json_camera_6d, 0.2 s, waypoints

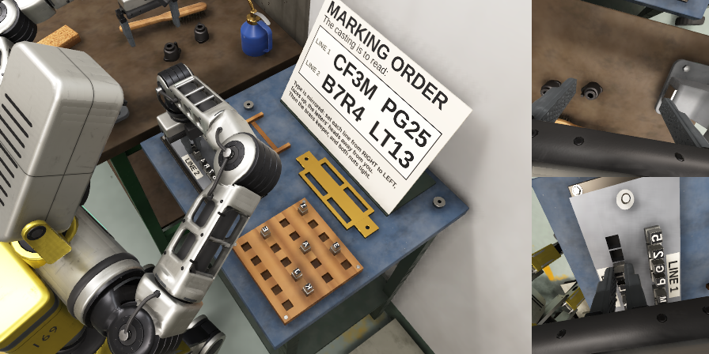R -171 -73 1075, 2 54 84, 83 -48 29, 13. L -270 -353 1111, 2 53 85, -83 48 -28, 110. Base. Camera 912, -2 -53 -85
{"right": {"position": [-0.171, -0.073, 1.075], "rotation": [-0.559, -0.694, 0.453, 0.829, -0.480, 0.288], "gripper": 0.013}, "left": {"position": [-0.270, -0.353, 1.111], "rotation": [0.559, 0.696, -0.451, -0.829, 0.482, -0.284], "gripper": 0.110}, "base": [0.000, 0.000, 0.000]}

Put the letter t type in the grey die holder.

{"right": {"position": [-0.171, -0.073, 1.075], "rotation": [-0.559, -0.698, 0.447, 0.829, -0.482, 0.284], "gripper": 0.025}, "left": {"position": [-0.270, -0.353, 1.111], "rotation": [0.559, 0.695, -0.451, -0.829, 0.482, -0.284], "gripper": 0.110}, "base": [0.000, 0.000, 0.000]}
